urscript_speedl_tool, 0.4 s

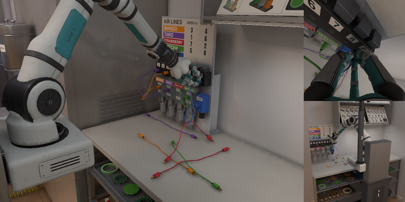R 197 306 1199, 71 62 33, 39 5 -92, 9, tips 0 -11 148, 8 -2 146, 5 10 147, -9 12 150, -15 -3 150. Base. Camera 594, 0 32 95, 100 0 0

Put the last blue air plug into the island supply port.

speedl(in_tool([-0.015, 0.005, -0.014, 0.00, -0.01, 0.00]), a=5)
rq_move(255)
set_thumb([0.000, 0.005, -0.002])
set_index([0.000, 0.000, 0.000])
set_middle([0.000, 0.000, 0.000])
set_ring([0.000, 0.000, 0.000])
set_little([0.000, 0.000, 0.000])
set_base([0.001, 0.000, -0.001])
